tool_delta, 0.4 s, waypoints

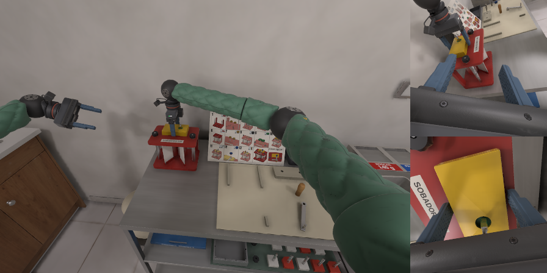R -150 501 757, 0 100 0, 9 0 100, 83. L -447 366 622, 95 31 8, -11 55 -83, 65. Base. Camera 1564, 0 59 81, 100 -1 0

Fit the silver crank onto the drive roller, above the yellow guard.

R500500494500500500501 L500500500 B500500500
